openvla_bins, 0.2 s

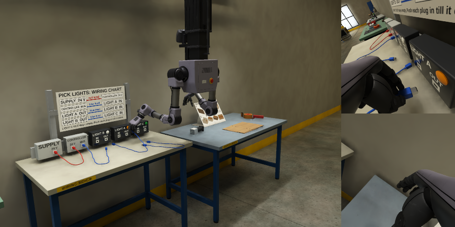R 176 -87 2682, 3 98 19, -68 -12 73, 96, tips 15 -12 123, 26 105 124, 5 106 125, -16 106 122, -40 102 103. L -329 150 2284, -16 92 37, 72 -14 68, 8, tips 14 -35 124, 22 -59 125, 5 -57 126, -12 -42 56, -28 -40 51. Base. Camera 677, -3 -98 -19

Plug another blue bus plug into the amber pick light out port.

128 128 128 128 128 128 255 128 128 128 128 128 128 128 128 128 128 128 128 128 128 128 123 147 137 121 115 133 0 128 128 128 128 128 128 128 128 128 128 128 128 128 128 128 128 128 128
